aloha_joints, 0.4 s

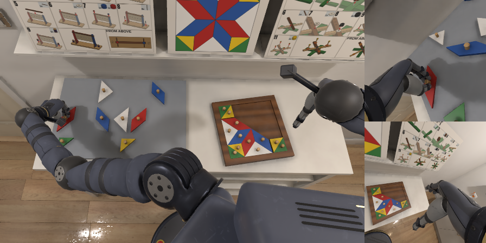R joints 116 6 -84 104 -99 98 -83, 433 86 465, 0 0 -100, 100 0 0, 96, tips 15 -12 123, 21 106 124, 4 106 125, -13 107 122, -28 104 102. L joints -41 44 69 41 91 -58 -69, 39 806 40, 0 0 -100, -87 -50 0, 6, tips 15 -34 125, 25 -55 126, 6 -55 126, -10 -40 66, -21 -39 59. Torso joints 834. Base. Camera -24 141 1057, 33 25 -91, 65 -76 3
[-0.721, 0.769, 1.206, 0.715, 1.589, -1.004, -1.197, 0.06, 0.015, -0.034, 0.125, 0.025, -0.055, 0.126, 0.006, -0.055, 0.126, -0.010, -0.040, 0.066, -0.021, -0.039, 0.059, 2.025, 0.096, -1.460, 1.813, -1.735, 1.705, -1.446, 1.00, 0.015, -0.012, 0.123, 0.021, 0.106, 0.124, 0.004, 0.106, 0.125, -0.013, 0.107, 0.122, -0.028, 0.104, 0.102, 0.834, 0.000, 0.000, 0.000]

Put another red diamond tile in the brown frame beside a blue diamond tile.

[-0.758, 0.758, 1.223, 0.775, 1.584, -1.013, -1.148, 0.00, 0.015, -0.038, 0.124, 0.023, -0.055, 0.125, 0.006, -0.055, 0.125, -0.010, -0.040, 0.063, -0.021, -0.039, 0.058, 2.025, 0.097, -1.460, 1.814, -1.735, 1.705, -1.446, 1.00, 0.015, -0.012, 0.123, 0.021, 0.106, 0.124, 0.004, 0.106, 0.125, -0.013, 0.107, 0.122, -0.028, 0.104, 0.102, 0.834, 0.000, 0.000, 0.000]
